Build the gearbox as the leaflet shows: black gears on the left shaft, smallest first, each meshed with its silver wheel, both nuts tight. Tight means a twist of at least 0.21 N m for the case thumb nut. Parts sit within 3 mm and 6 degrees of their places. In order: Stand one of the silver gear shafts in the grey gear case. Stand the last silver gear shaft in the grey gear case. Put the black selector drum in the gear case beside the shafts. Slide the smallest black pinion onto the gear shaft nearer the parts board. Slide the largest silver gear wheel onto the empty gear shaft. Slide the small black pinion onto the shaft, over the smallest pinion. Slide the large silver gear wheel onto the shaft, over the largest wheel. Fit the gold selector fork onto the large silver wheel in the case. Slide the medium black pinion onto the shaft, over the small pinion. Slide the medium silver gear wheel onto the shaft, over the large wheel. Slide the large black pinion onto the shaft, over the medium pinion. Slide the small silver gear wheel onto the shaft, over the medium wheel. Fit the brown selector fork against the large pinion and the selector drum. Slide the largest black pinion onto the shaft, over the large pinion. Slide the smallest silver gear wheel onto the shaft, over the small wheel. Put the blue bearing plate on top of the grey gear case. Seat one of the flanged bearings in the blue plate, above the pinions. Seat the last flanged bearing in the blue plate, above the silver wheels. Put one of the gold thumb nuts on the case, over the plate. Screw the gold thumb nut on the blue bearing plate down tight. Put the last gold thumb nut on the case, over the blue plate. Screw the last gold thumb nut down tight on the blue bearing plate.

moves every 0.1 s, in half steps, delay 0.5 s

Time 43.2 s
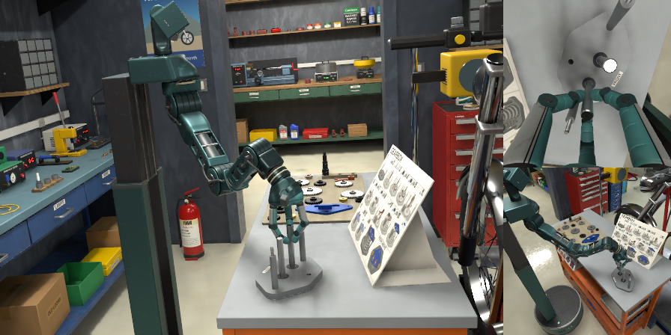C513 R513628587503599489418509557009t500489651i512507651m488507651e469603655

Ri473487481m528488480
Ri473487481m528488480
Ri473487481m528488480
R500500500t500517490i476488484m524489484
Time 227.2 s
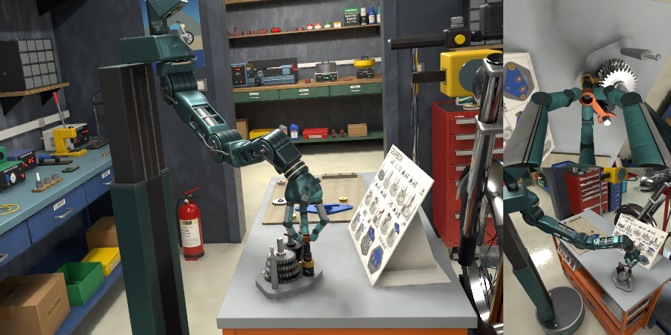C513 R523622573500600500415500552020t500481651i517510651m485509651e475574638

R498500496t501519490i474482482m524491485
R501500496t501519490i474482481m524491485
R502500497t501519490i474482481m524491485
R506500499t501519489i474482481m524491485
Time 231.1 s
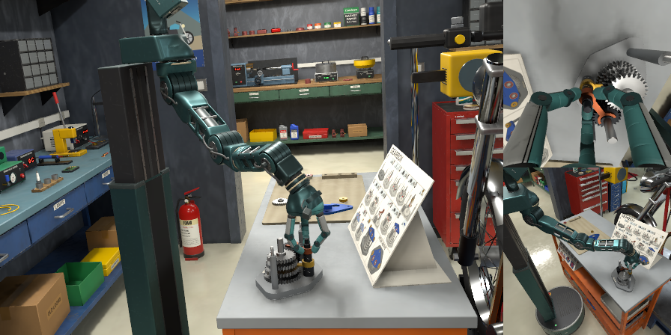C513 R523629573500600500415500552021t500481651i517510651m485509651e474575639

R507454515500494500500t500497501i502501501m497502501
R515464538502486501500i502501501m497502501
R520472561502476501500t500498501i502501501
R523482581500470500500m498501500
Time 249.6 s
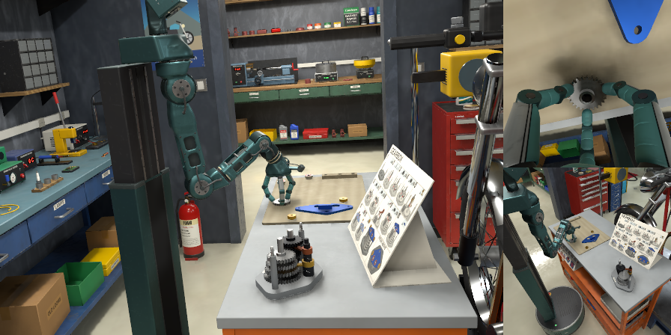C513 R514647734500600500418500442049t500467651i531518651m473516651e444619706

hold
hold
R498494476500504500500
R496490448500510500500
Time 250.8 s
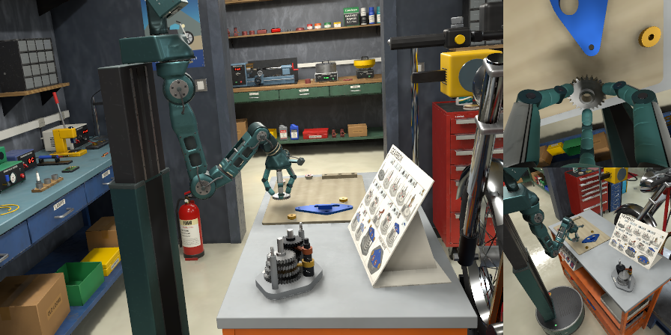C513 R514636718500600501413500451050t500467651i531518651m473516651e446619704

R498478390497520500500
R496480390498520499500
R496480390500520500500
R496480390499518502500
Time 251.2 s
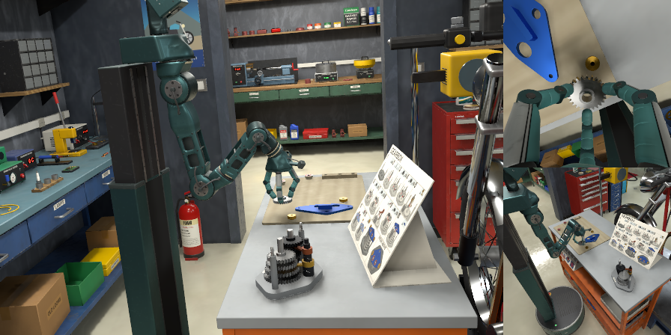C513 R513632694500600501407500463050t500467651i531518651m473516651e449618700

R496480390497518500500
R494478392497518500500
R492474393498518499500
R486470393498518499500
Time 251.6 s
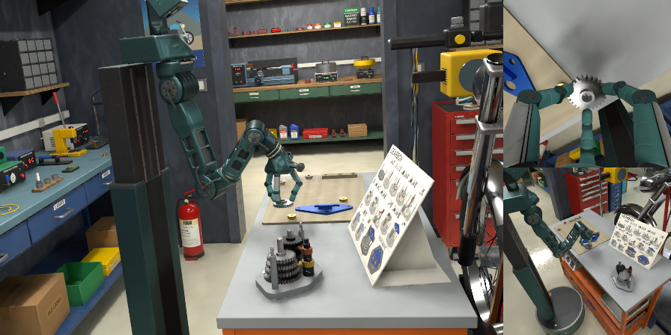C513 R513628670500600501402500478050t500467651i531518651m473516651e455616691

R483470394499516502500
R483470394499514502500
R484472392498514499500
R486474391498516499500
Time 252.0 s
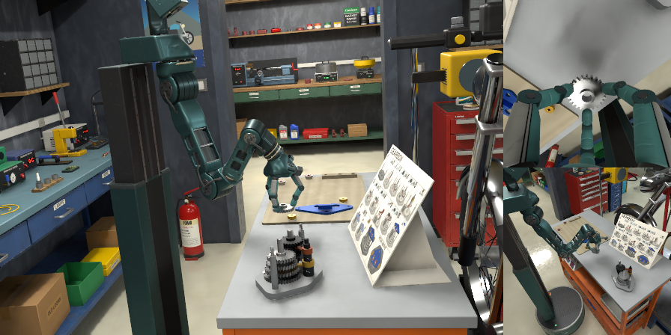C513 R512624646500600501400500492050t500467651i531518651m473516651e461612679

R483476391497516500500
R482480393497516500500
R483490401498514499500
R486498413498512499500
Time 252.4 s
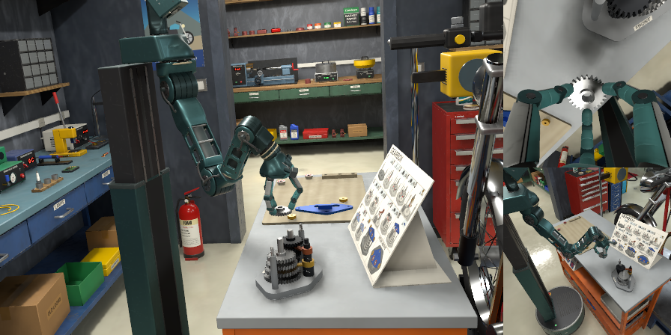C513 R508618623499600501400499504050t500467651i531518651m473516651e463605664

R490504436498510499500
R496504458497506500500
R500502480
hold
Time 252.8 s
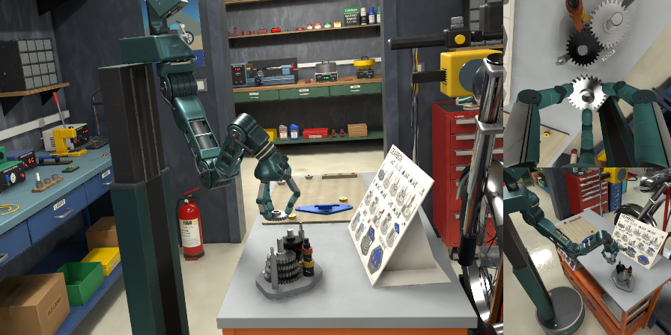C513 R505613599499600501401499516050t500467651i531518651m473516651e464595650

hold
hold
hold
R505498484500502500500
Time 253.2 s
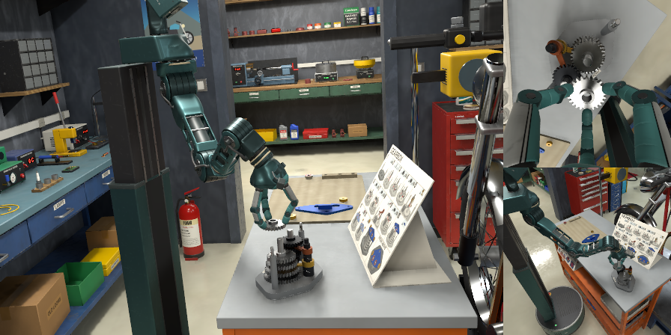C513 R502614584500600501403500523050t500467651i531518651m473516651e463587642

R509500464
R512500457
R512500459500502500500
R508506471
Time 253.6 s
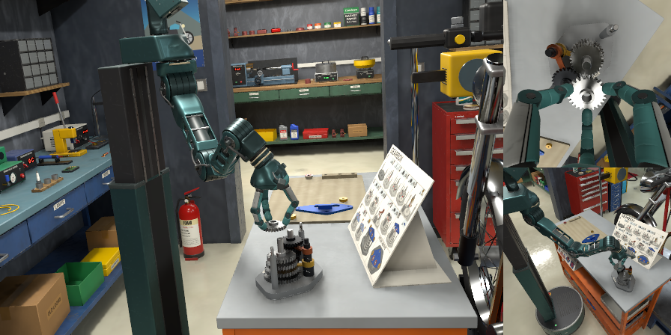C513 R502614584500600500403500523050t500467651i531518651m473516651e463587642

R505512486
R502514497
R500512500498500499500
R500516500
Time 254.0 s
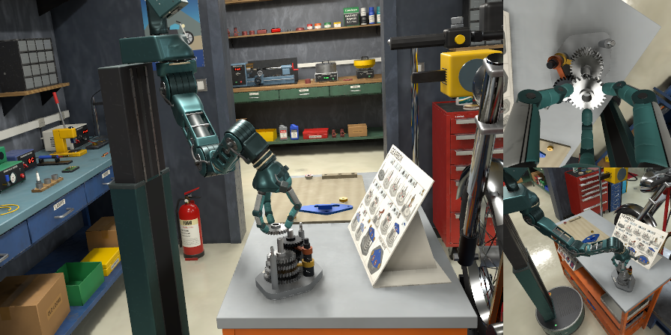C513 R504614578499600500403499524050t500467651i531518651m473516651e464582638

R500516500
R500510500
R500502500
hold
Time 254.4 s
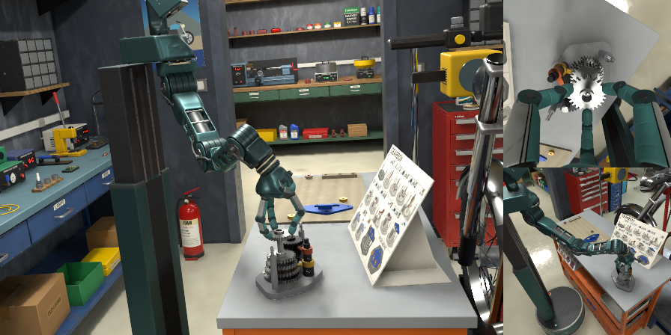C513 R505617573499600500403499525050t500467651i531518651m473516651e464579636

hold
hold
R500512500
R498522499
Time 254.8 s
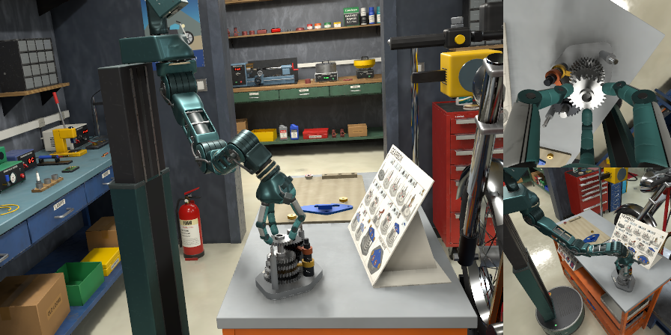C513 R505620573500600500403499525050t500467651i531518651m473516651e464580637

R498524499
R500516500
R499514502
R500514503
hold
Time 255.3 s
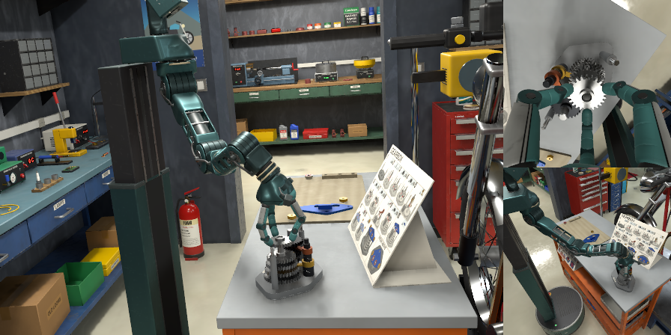C513 R505622573500600500403500525050t500467651i531518651m473516651e464580637

hold
R500498500
hold
Ri472484487
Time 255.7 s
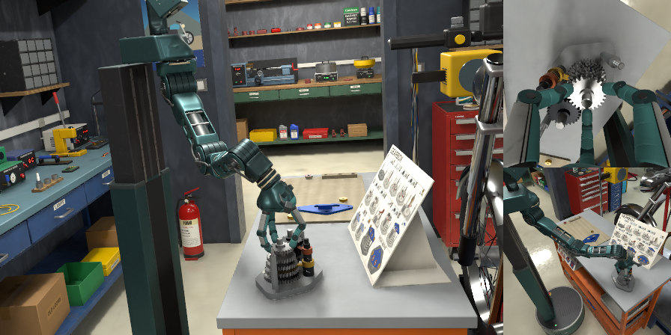C513 R505626573500600500403500525050t500467651i531518651m473516651e464581638

Rt500515495i479488492m517490492
Rt500503499i493496498m503498498
R500498500t500494501i503502501m493504501
R500494500t500492501i505503501m492505501
R500476500t500491501m491505502
R503458502t500496500m496502500
R510452510t500499500i501500500m499500500
R520456520t500501500
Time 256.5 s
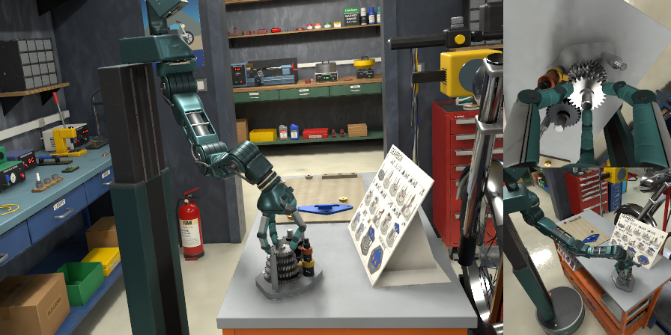C513 R505627573500600500403500525050t500467651i531518652m473516651e464582638

R541460539500498500500
R559466558
R570478573502496501500
R571490579502494501500t500502500i497498500m502499500
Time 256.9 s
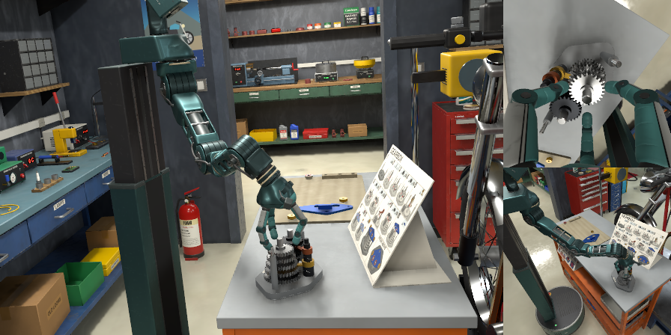C513 R506622573500600500403500525065t500458652i535520653m465520653e464580637

R565500584500494500500t500508500i492496500m507496500
R556504590501492498500t500502500i498499500m501499500
R547508596503490500500t500507499i491495498m509495498
R539512600502488501500t500502500i498499500m502499500
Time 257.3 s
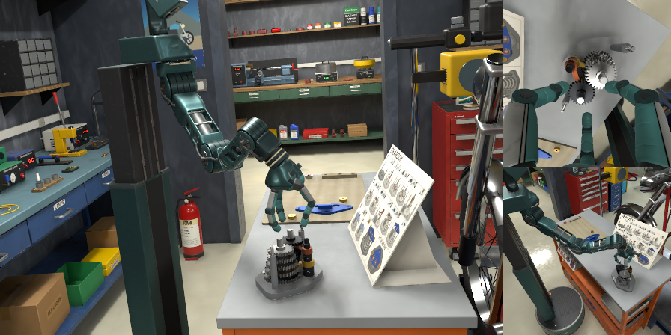C513 R514613581500600499403500524064t500459652i535520653m465520652e469581640

R532518602500486500500t500504500i496498500m503498500
R529522603500486500500t500504501m502499501
R527526602502486501500t500508498i489494496m510494497
R526526600502484501500t500501500i499499500m501500500
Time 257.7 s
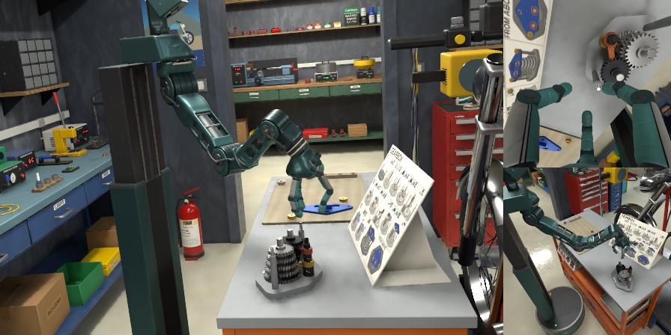C513 R528612599500600500402500519054t500464652i530518653m469518652e476587649

R525524602501484498500t500504499i495497499m505497499
R523524604501486498500t500498501i504502502m497502502
R522528602502486501500
R520528601502484501500
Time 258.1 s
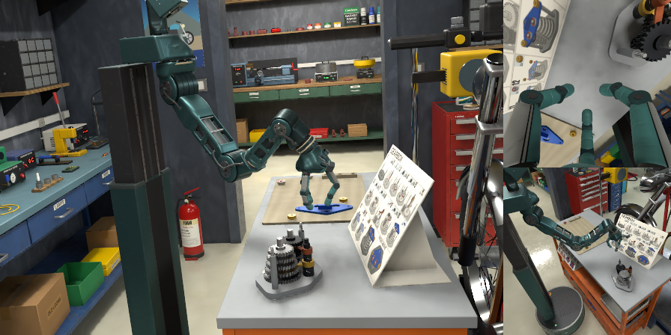C513 R535616621500600500400500509046t500469652i527515652m473516652e479595662

R519526603500482500500
R519524603500484500500
R519526600501484498500
R517530599503482500500
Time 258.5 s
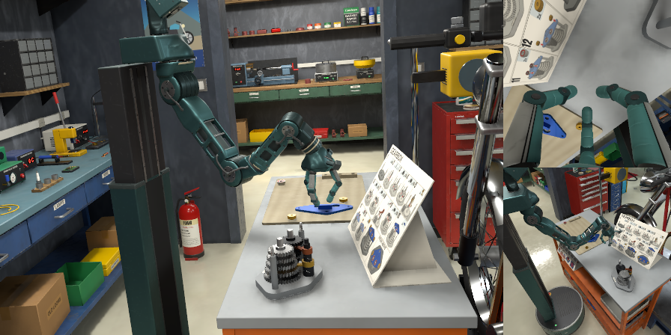C513 R541621644500600500400500498035t500473652i522513651m477513651e479602674

R517530599502482501500
R517528596500484500500
R515528592501486498500
R514526582501486498500
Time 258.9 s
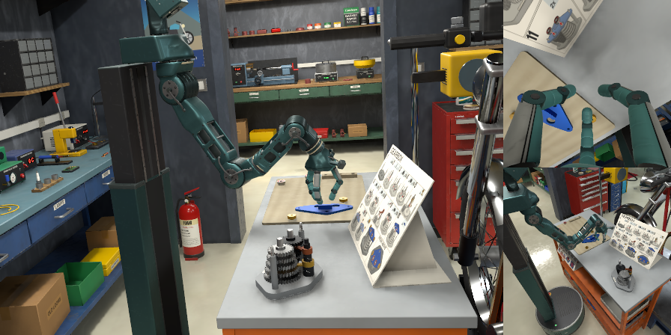C513 R545627666500600499401500486041t500471652i525514652m475515653e478606685

R511520563500490500500
R508514540500494500500
R503506520
hold
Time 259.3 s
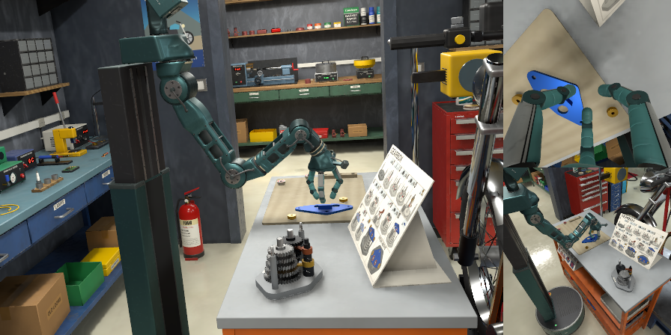C513 R549633687499600500404499473041t500471652i525514652m475515653e477609695

R500500500
hold
R500502500
R499514502500498500500
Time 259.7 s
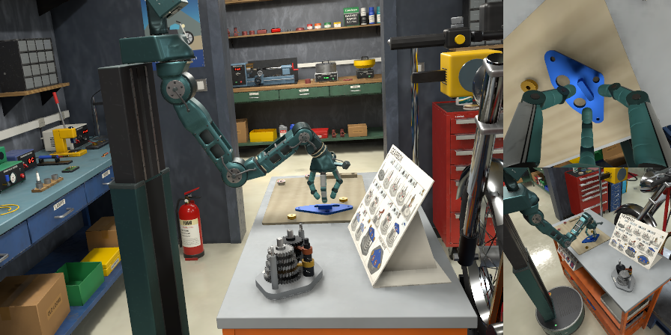C513 R551638701500600499406499466041t500471652i525514652m475515653e476609700

R498528503
R498534503
R499530502t500502500i498499500m503498500
R500518500t500508500i493496500m508496500
R500508500t500511500i490494500m511494500
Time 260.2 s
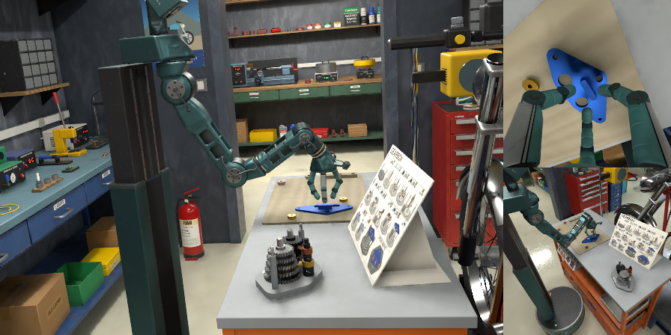C513 R552638702500600500406500466041t500471652i525514652m475515653e476610701

Rt500512500i490494500m511494500
Rt500503499i496498498m504497498
R498500499t500509496i487493493m513492493
Rt500517491i478487486m522487486
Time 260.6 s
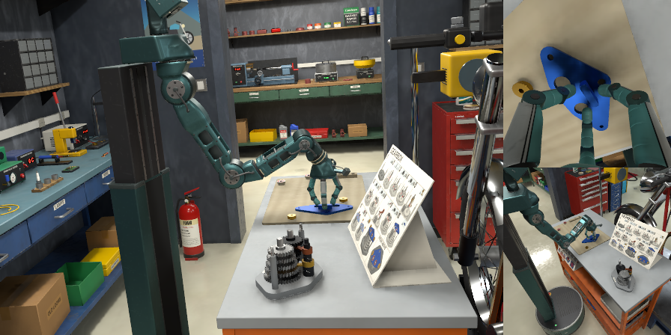C513 R551644703500600500406500465040t500471652i525514652m475514653e474611701

Rt500521488i472484481m526485481
Rt500516490
Rt500512492m520489484
hold
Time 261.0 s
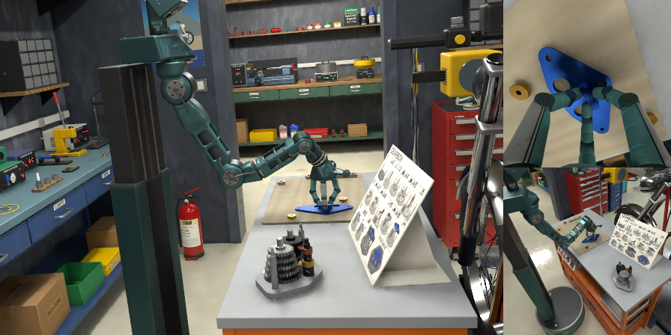C513 R551645703500600500406500465018t500483652i516509653m486508653e473611701

hold
R500496500
R500480500
R500464500
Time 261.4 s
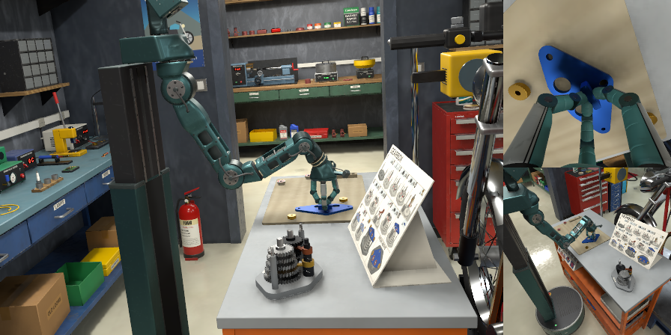C513 R551646702500600500406500465006t500492648i516509652m493504649e473611701

R501458498
R501464498
R500476500
hold
hold
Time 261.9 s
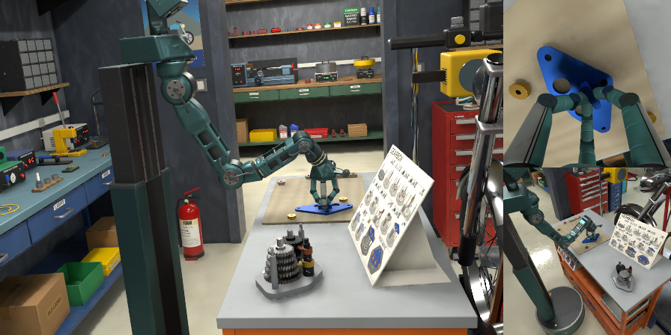C513 R551644702500600500406499465006t500492647i516509652m493504649e473611701

hold
R490498476502490501500
R482498450502478501500
R474502424501470498500
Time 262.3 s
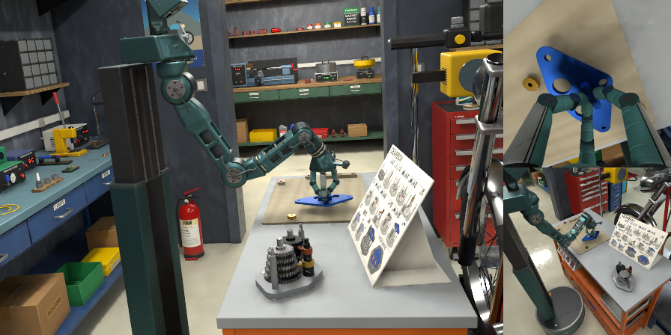C513 R551637702500600500406500465006t500493647i516509652m493504649e476610701

R470504409500464500500
R471504397500462500500
R473502394500462500500
R474502392500462500500
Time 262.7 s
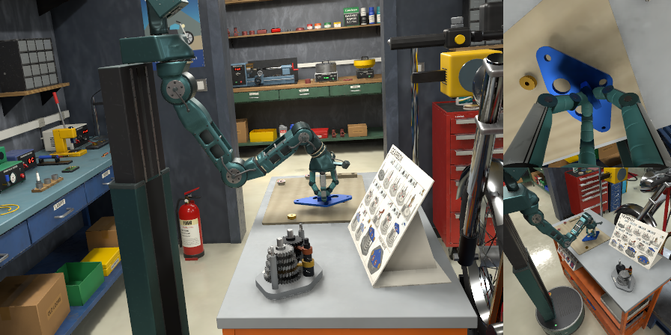C513 R550637699499600500408499460006t500493647i516509652m493504649e476610700

R478502390500462500500
R488506390499462502500
R502512392499464502500
R515516395499464502500
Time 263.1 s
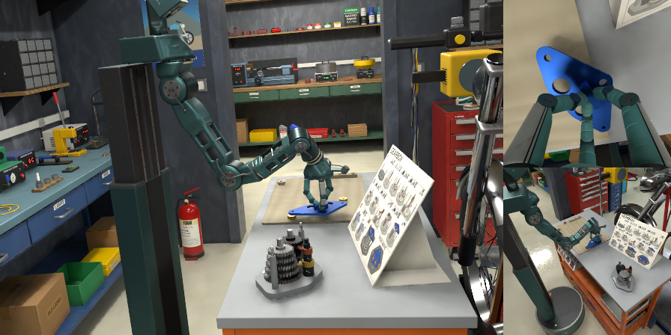C513 R544638679500600500422500438006t500493647i516509652m493504649e474609691

R521516399500464500500
R519512413500462500500
R510510428500462500500
R501504451498462499500
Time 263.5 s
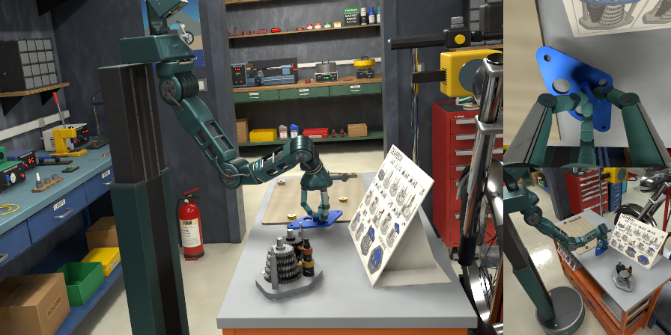C513 R541640655500600500443500418006t500493647i516509652m493504649e477604678

R493500473498462499500
R487502491500468500500
R488506499500474500500
R492514501499484502500
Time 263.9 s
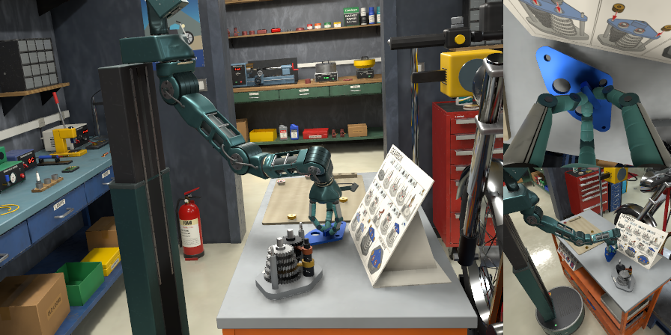C513 R545643635499600501467500406006t500493647i516509652m493504649e487589662

R497520500t500510494m519489485
Rt500503498i479488487m511494492
Rt500489503i495497496m494503500
Rt500480505i507504500m483510504
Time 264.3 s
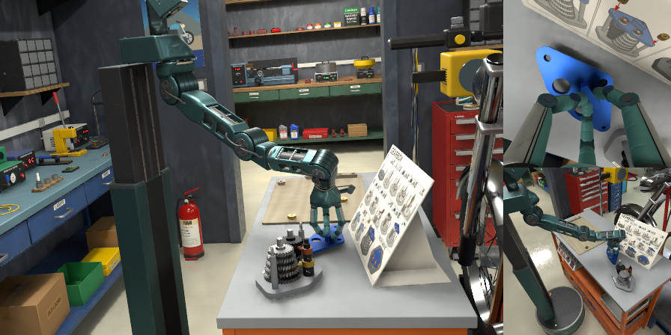C513 R543644630500600501492501400006t500493647i516509652m493504649e492577655

R500496500t500479505i509505500m480511504
R500486500t500486503i510506501m484509504
R500478500t500496500i505503500m493504501
R503478500i501501500m499501500
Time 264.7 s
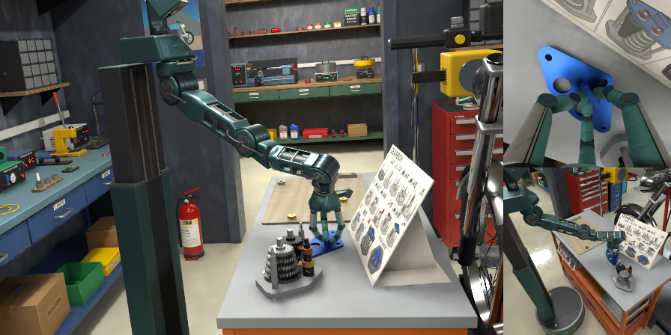C513 R543647630500600500497500400007t500492647i517510652m493504648e493574654

R504482498500504500500t500501500
R504490498500522500500
R500498500500542500500
R500500500500562500500
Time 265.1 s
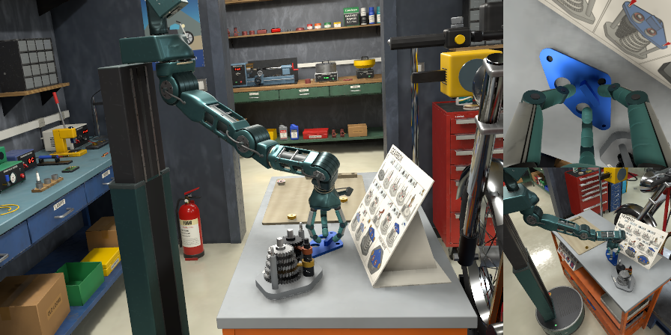C513 R543645629499600500497500400043t500470653i525515652m474515653e493574654

R500500503500576500500
R500500503500582500500
R499500502498584499500
R499500502498584499500
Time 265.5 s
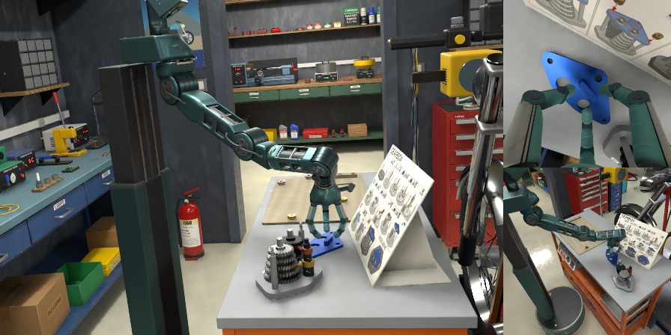C513 R543642629499600500486500401043t500470653i526515652m474515652e492577655

R499500502501582498500
R499500502501582498500
R499502502500582500500
R500502500499582502500
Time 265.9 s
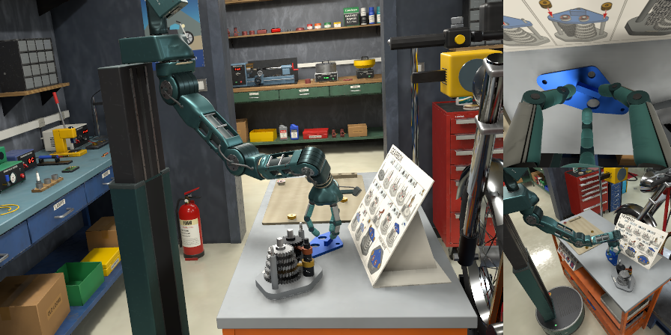C513 R543642629499600500435499424043t500470653i525515652m474515652e484589660

R500500500500582500500
R502500501500570500500
R502500501498554499500
R502500501498530499500
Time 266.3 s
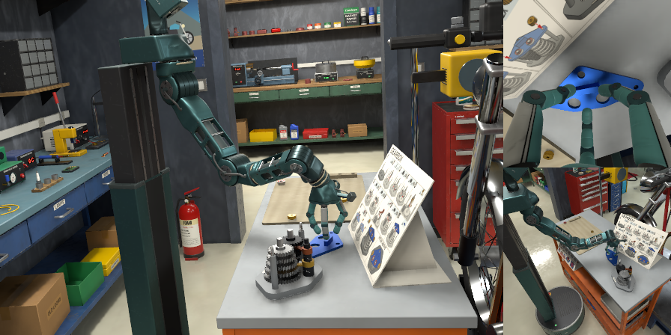C513 R543642629500600501403500476043t500470653i525515652m474515652e478599667

hold
hold
R497510500500502503500
R494520501500506503500
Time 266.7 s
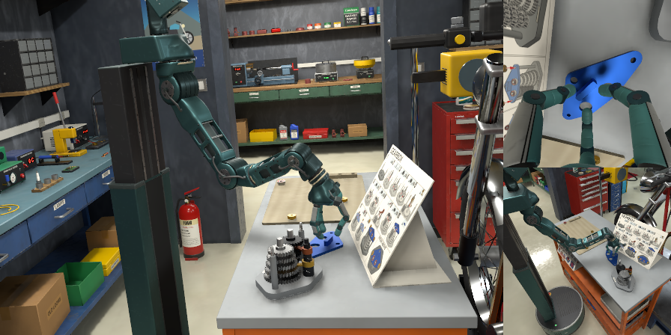C513 R543642629500600501405500531043t500470653i525515652m474515652e476603673

R497524500500506500500
R500524500t500503500i498499500m502499500
R500516500t500509500i493496500m507496500
R500508500t500512500i490494500m510494500
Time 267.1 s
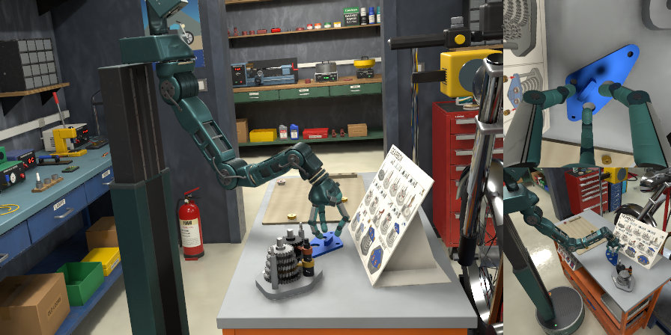C513 R543642630501600500408500539043t500470653i525515652m474515652e476604674

Rt500512500i490494500m510494500
Rt500501500
Rt500507497i491495496m508495496
Rt500508496i491495495m507496495
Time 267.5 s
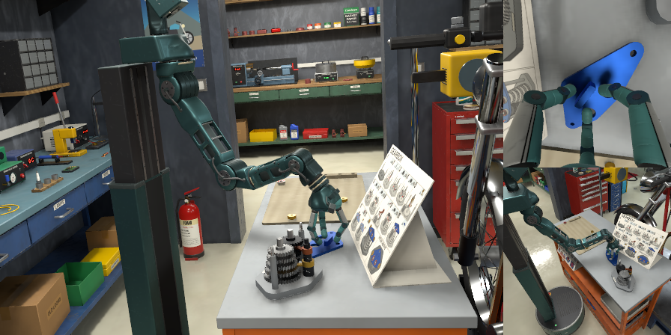C513 R542647630500600500409500542040t500472653i524514652m475514652e475605675

Rt500511496i490494495m508495496
Rt500511496i490494495m507496497
Rt500512495
Rt500513494i489494494m508495495
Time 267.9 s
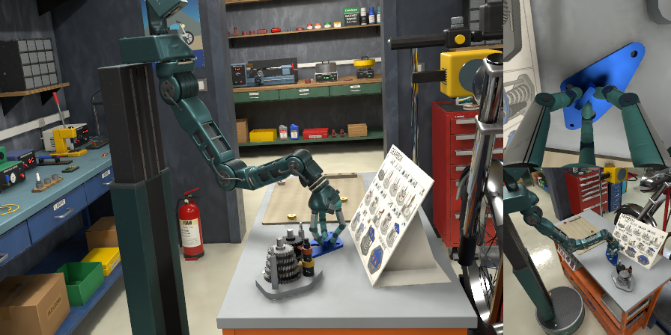C513 R542648630500600500409500542019t500482653i516509653m486508652e475605675

hold
R500498500t500515493i488493493m509494494
R500482500i487492492m510494494
R501464498t500517492m510494494
R501456498t500518491m511493494
R500460500t500520490i489493493m511493493
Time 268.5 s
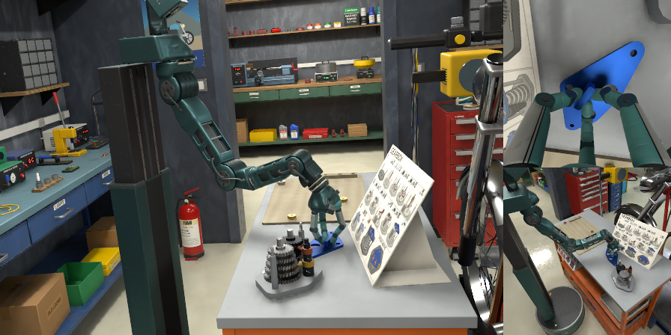C513 R542648630500600500409500542012t500483653i512507651m490506650e475605675

R500476500t500521489i488492492m512492492
Ri488491492m512491492
R500498500t500522488i487491491m513490491
Rt500523487i487490491m514490490
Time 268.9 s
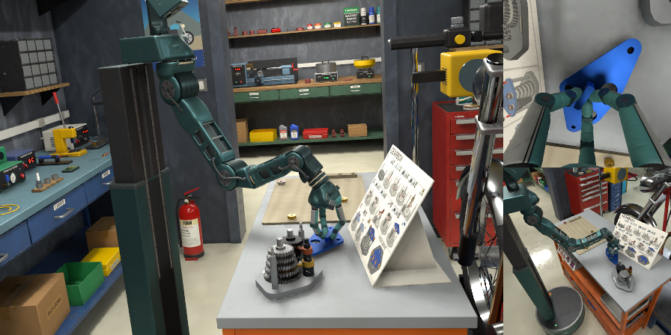C513 R542643629500600500409500542010t500482653i510506650m491505649e475605675

R500494497t500524486i486490490m514489489
R503480482i486489490m514489489
R507462463500498500500t500525486i485489489m515488488
R512444442500496500500t500526485i485488488m516487488
R513432428t500527484i484487488m516487487
